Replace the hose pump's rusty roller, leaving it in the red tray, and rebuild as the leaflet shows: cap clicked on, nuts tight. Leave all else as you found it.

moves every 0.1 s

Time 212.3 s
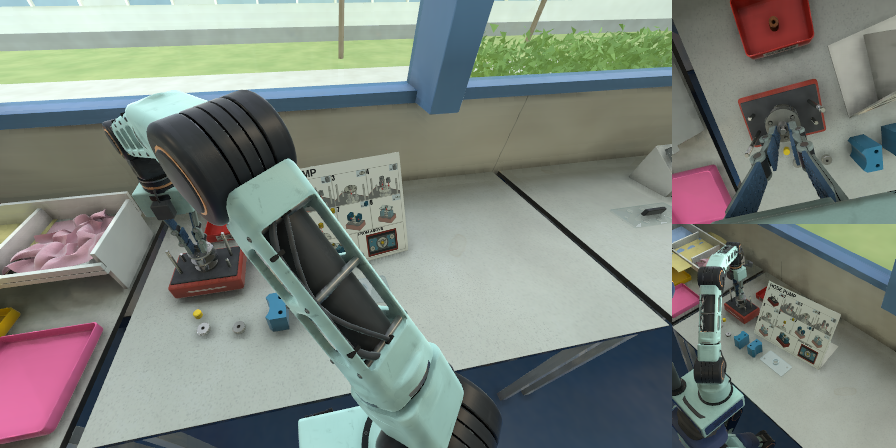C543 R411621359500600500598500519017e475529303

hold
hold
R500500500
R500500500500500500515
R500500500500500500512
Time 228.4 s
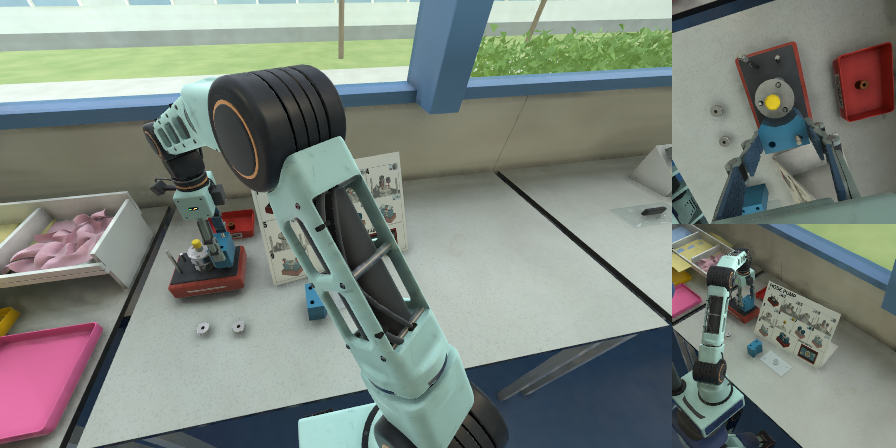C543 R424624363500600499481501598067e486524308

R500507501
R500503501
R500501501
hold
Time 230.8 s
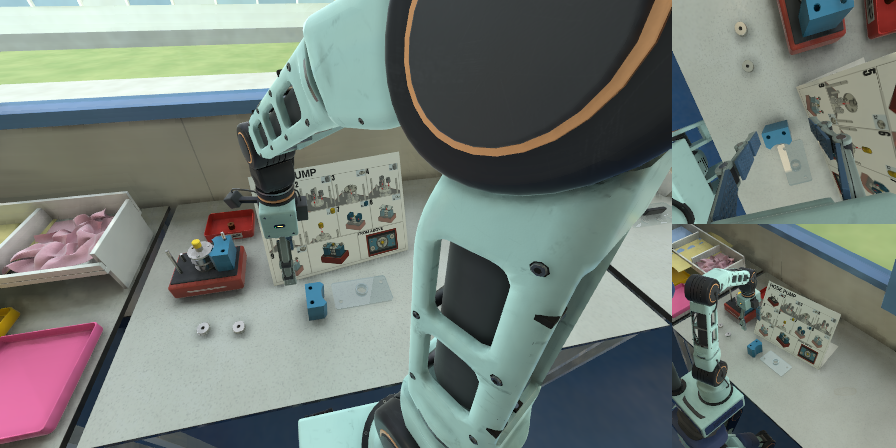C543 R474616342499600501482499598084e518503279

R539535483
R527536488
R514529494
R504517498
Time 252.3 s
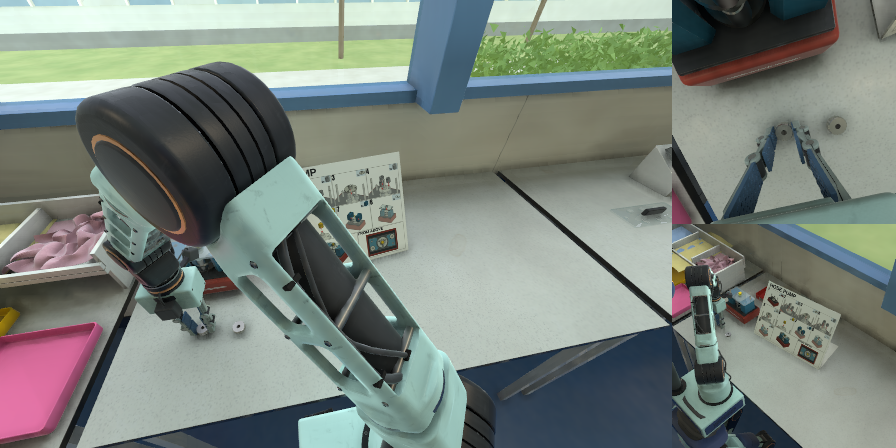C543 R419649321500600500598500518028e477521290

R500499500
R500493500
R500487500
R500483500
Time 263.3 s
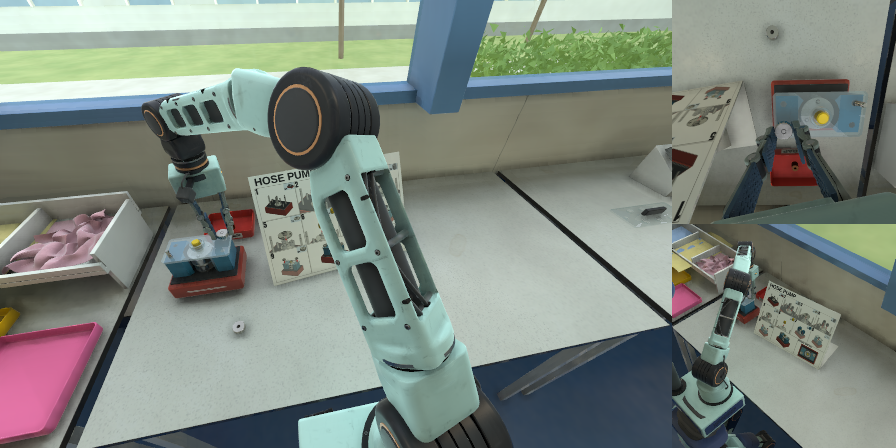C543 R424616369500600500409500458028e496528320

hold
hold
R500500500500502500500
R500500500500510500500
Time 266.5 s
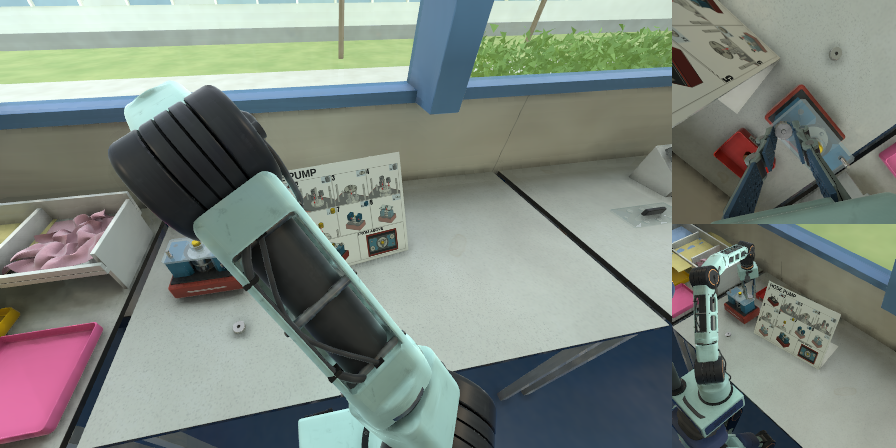C543 R425616369499600500469500405027e473527297

R501500500500505499500
hold
hold
R501500500500500500515
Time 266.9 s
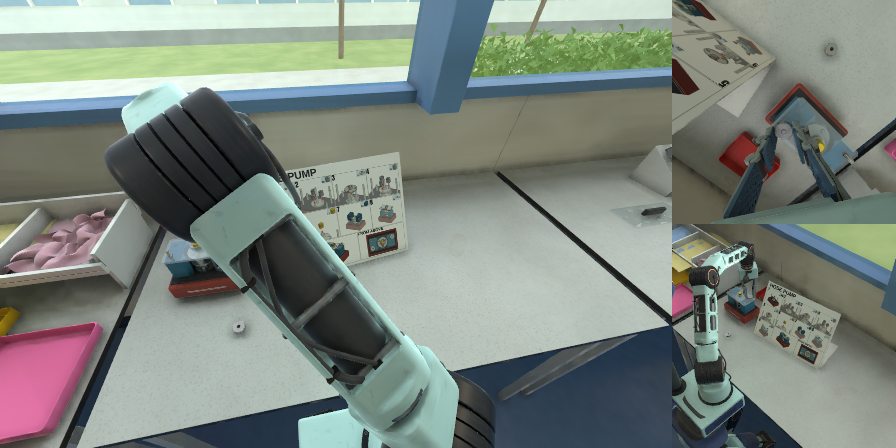C543 R425616369500600500465500406027e472528297

R501500500500500500509
hold
hold
R500500500500498500500
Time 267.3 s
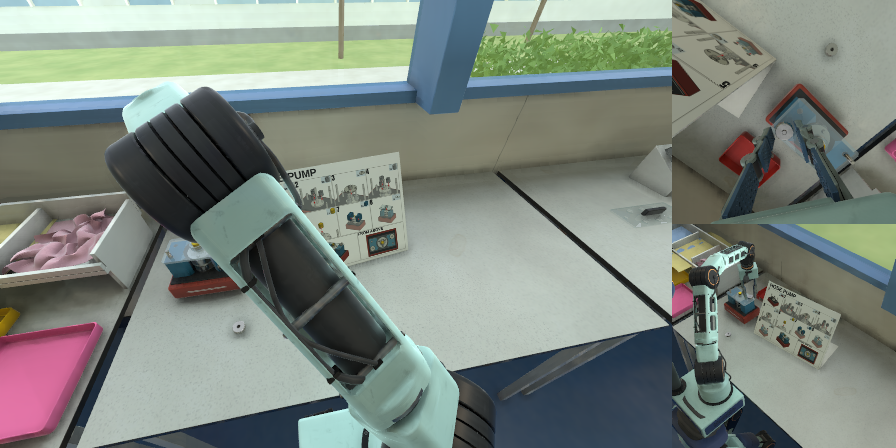C543 R425616369500600500465500406037e472527297

R500500500500490500500
R500500500500479500500
R500500500500464500500
R500499500500451500500
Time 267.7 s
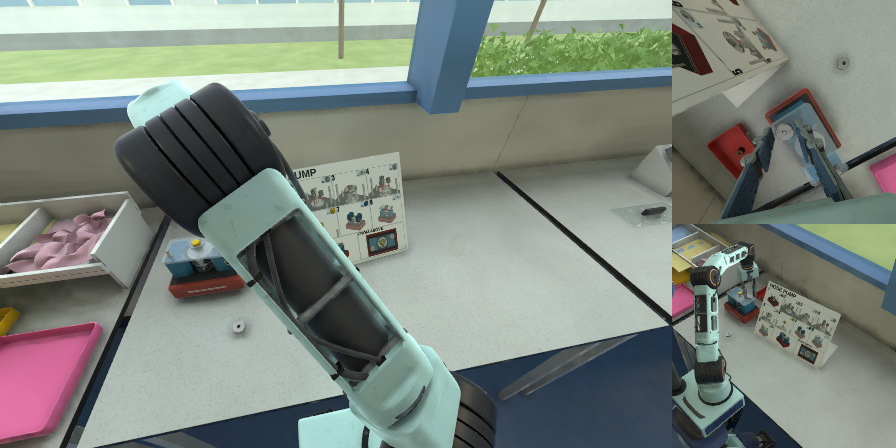C543 R425616369500600500496500400037e474527298

R500499500500445500500
R500500500500444500500
R500501500500444500500
R500500500500442500500
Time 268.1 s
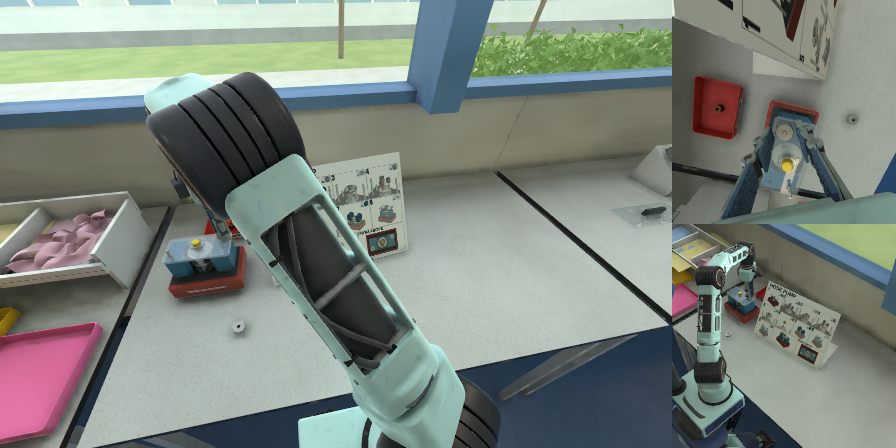C543 R425616369500600500571500430037e478525302

R500499500500442500500
R500500500500443500500
R500500501500442499500
R500500501500442499500
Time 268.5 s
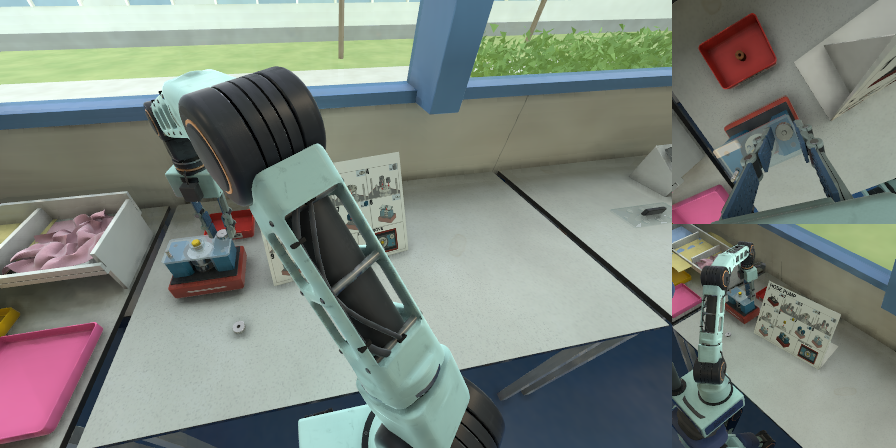C543 R425616369500600500600500510037e482525305

R500500500500443500500e506499505
R500501500500443500500
R500500499500442500500
R500500500500442500500
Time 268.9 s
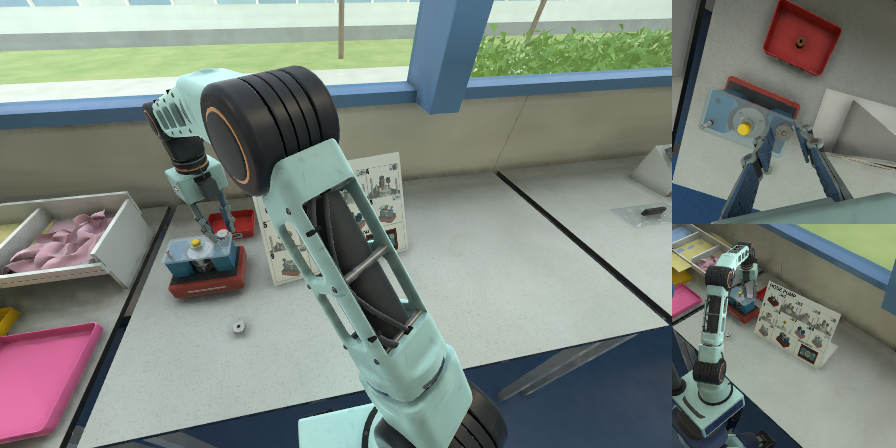C543 R425616369500600500558500582037e485524308

R500500500500443499500
R500500500500442499500
R500500500499443500500
R501500500499444500500
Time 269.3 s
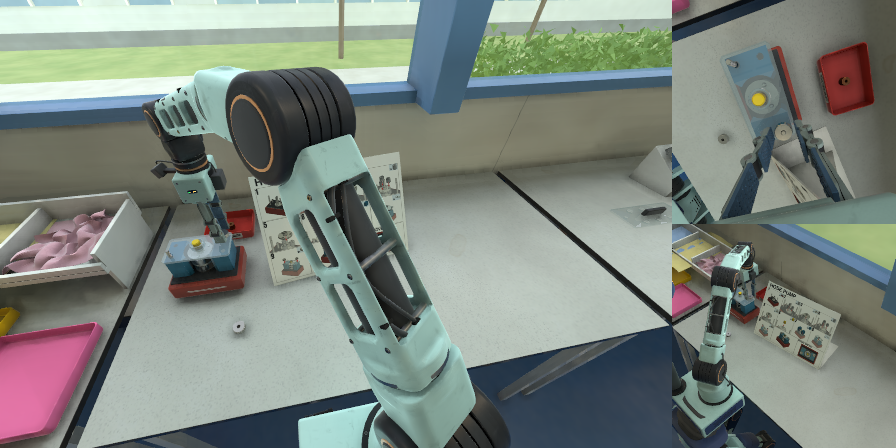C543 R425616369500600500475500597037e489525312

R500501500500443500500
R500501500500442499500
R500500501500442499500
R500500500500442500500
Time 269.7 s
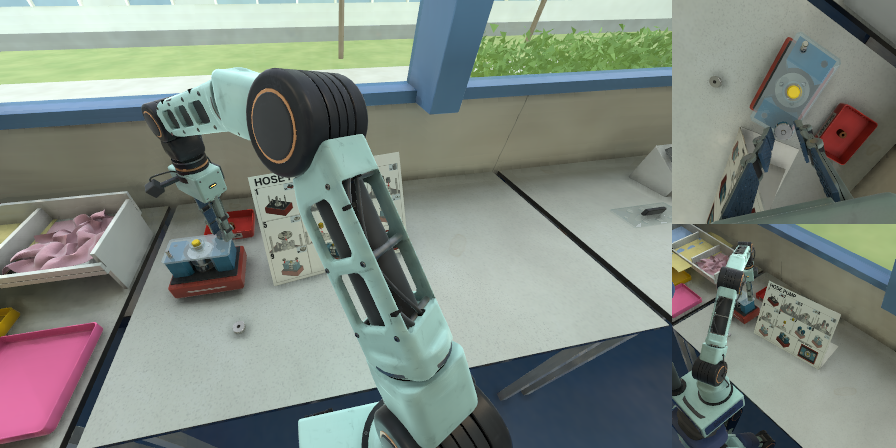C543 R425616369500600500410500545037e492526316

R500500500499443500500
R500500500499447500500
R499500500500458500500
R500500500500471500479
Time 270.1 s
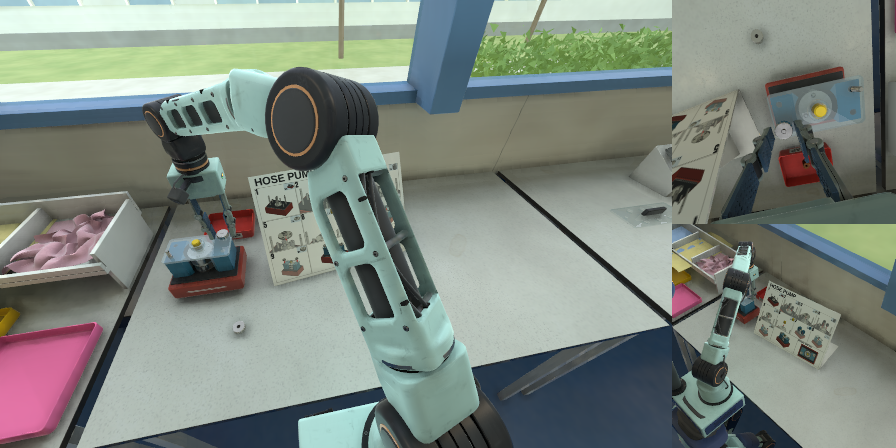C543 R425616369500600500404500471037e495528319

R500500500500485500500
hold
hold
R500500499500500500500
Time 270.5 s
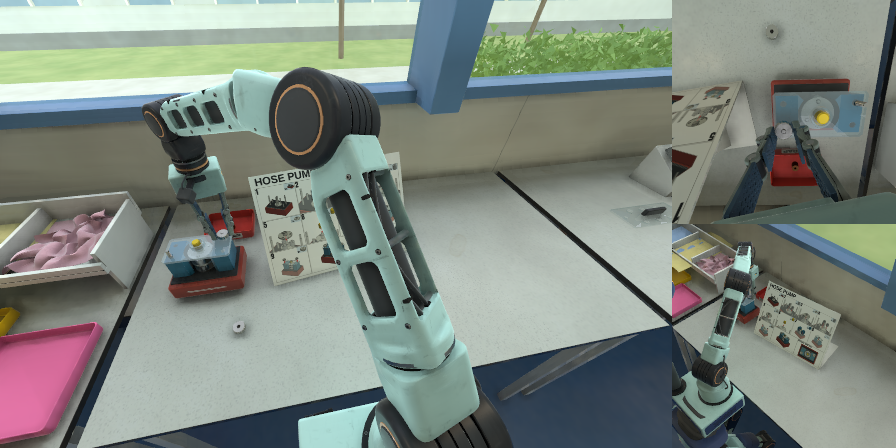C543 R425616369500600500409500458028e496528320

hold
R500500499500502500500
R500500500500510500500
R500500500500520500500
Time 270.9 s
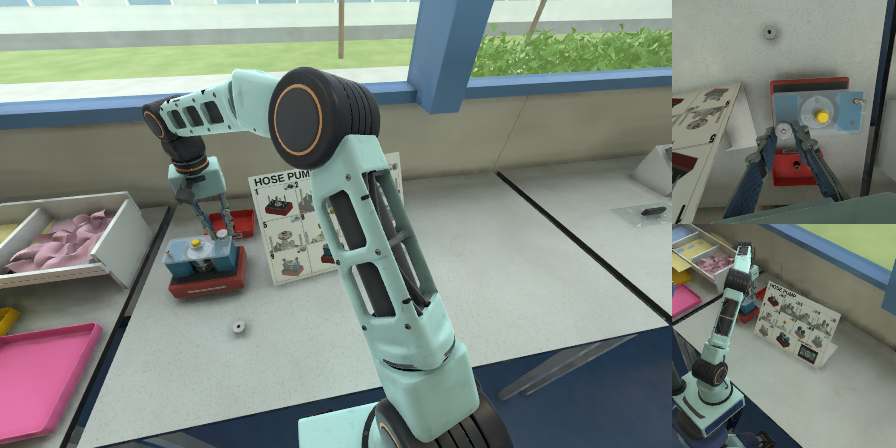C543 R424616369500600500407500464027e496528320

R500500499500536500500
R500500499500549500500
R500500499500555500500
R499500499500557500500
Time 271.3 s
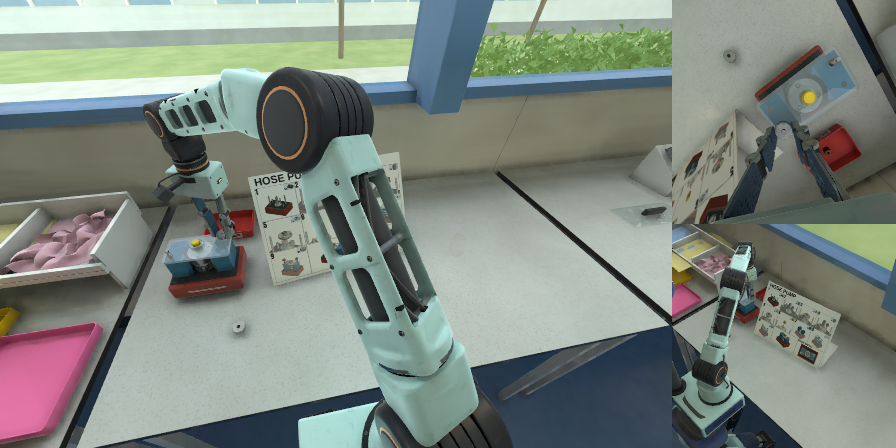C543 R425616369500600500404500529027e493527317

R499500499501557500500
R498500499501558501500
R498500500501558501500
R498500500500557501500
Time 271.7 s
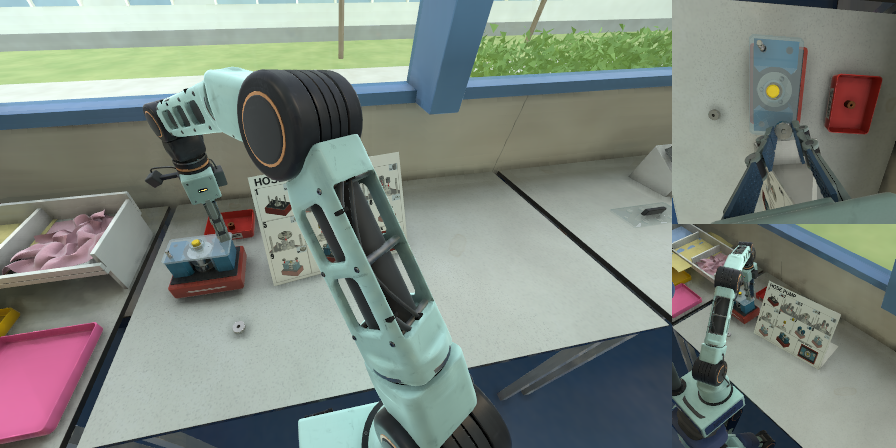C543 R425616369501600500460500592027e490525313

R497499500501557501500
R497499501501557501500
R497499501501558501500
R497499502501558501500e489499489
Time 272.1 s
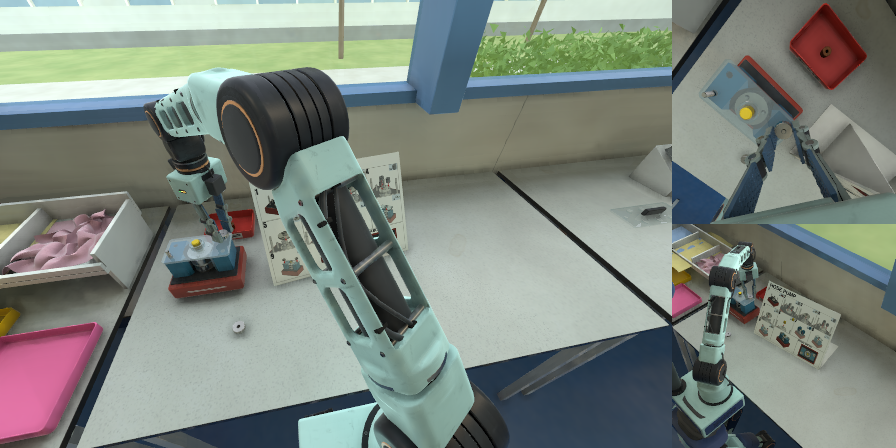C543 R425616368501600499543501590027e486525310

R497499502501557501500
R497499502502558500500
R497499503502559500500
R498499503501558500500
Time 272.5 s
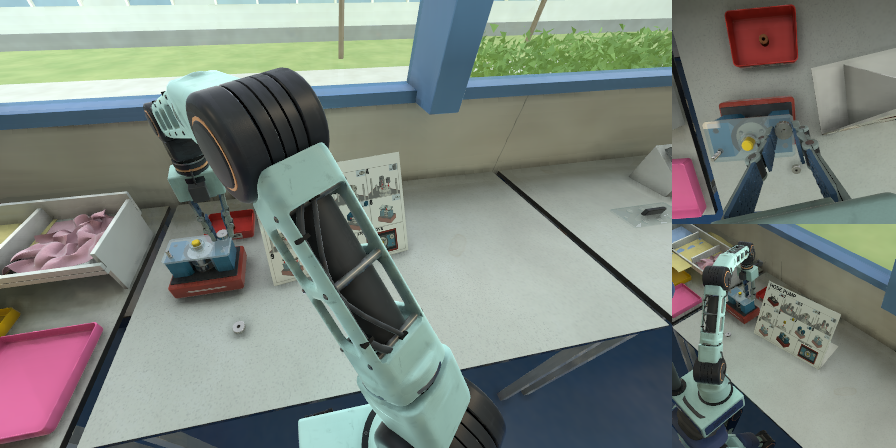C543 R425617368501600499597500525027e482525306

R498499503501557501500
R499499503502557500500
R499499503502558500500
R499499503501558500500
